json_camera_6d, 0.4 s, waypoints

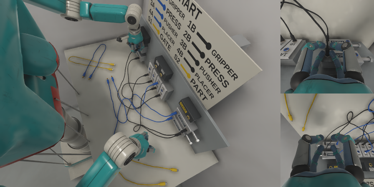R 16 209 577, 32 27 91, 31 -93 17, 30, tips 0 -22 123, 22 0 123, 0 22 123, -22 0 123. L -25 -260 832, 2 43 90, -94 -31 17, 22, tips 0 18 123, 16 0 122, 0 -17 122, -17 0 123. Base. Camera 764, 9 -47 -88
{"right": {"position": [0.016, 0.209, 0.577], "rotation": [-0.894, -0.230, 0.384, 0.314, -0.934, 0.172], "gripper": 0.030, "thumb": [0.000, -0.022, 0.123], "index": [0.022, 0.000, 0.123], "middle": [0.000, 0.022, 0.123], "ring": [-0.022, 0.000, 0.123]}, "left": {"position": [-0.025, -0.260, 0.832], "rotation": [-0.352, 0.849, -0.394, -0.936, -0.309, 0.171], "gripper": 0.022, "thumb": [0.000, 0.018, 0.123], "index": [0.016, 0.000, 0.122], "middle": [0.000, -0.017, 0.122], "ring": [-0.017, 0.000, 0.123]}, "base": [0.000, 0.000, 0.000]}

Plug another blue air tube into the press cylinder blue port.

{"right": {"position": [0.017, 0.209, 0.577], "rotation": [-0.894, -0.229, 0.385, 0.314, -0.934, 0.172], "gripper": 0.030, "thumb": [0.000, -0.022, 0.122], "index": [0.022, 0.000, 0.123], "middle": [0.000, 0.022, 0.124], "ring": [-0.022, 0.000, 0.123]}, "left": {"position": [-0.038, -0.265, 0.811], "rotation": [-0.434, 0.810, -0.394, -0.901, -0.381, 0.209], "gripper": 0.031, "thumb": [0.000, 0.022, 0.124], "index": [0.022, 0.000, 0.123], "middle": [0.000, -0.022, 0.123], "ring": [-0.021, 0.000, 0.123]}, "base": [0.000, 0.000, 0.000]}
